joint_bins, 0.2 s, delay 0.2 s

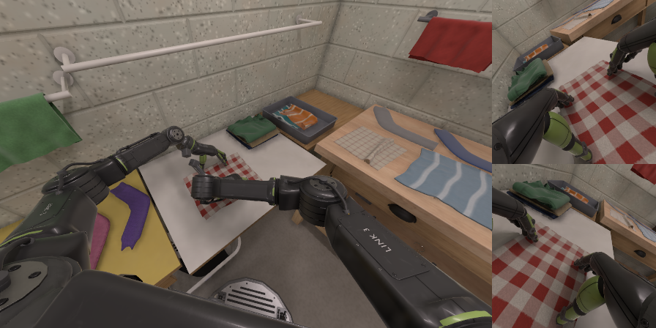R joints 68 -17 -100 71 -144 100 -45, 446 153 24, 15 12 -98, 76 -65 3, 96, tips 15 -10 124, 21 104 125, 4 104 125, -13 104 122, -27 100 105. L joints 55 49 -63 71 102 -56 -39, 545 262 23, -13 -15 -98, -67 75 -3, 96, tips 15 10 124, 21 -104 125, 4 -104 125, -13 -104 122, -28 -103 103. Torso joints 442. Base. Head 12 48. Camera 101 20 589, 65 14 -74, 21 -98 0

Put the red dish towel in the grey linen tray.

128 127 127 126 128 129 127 255 128 128 128 128 128 128 128 128 128 128 128 128 128 128 128 128 128 128 128 128 128 128 254 128 128 128 128 128 128 128 128 128 128 128 128 128 128 128 128 128 128 128 128 128
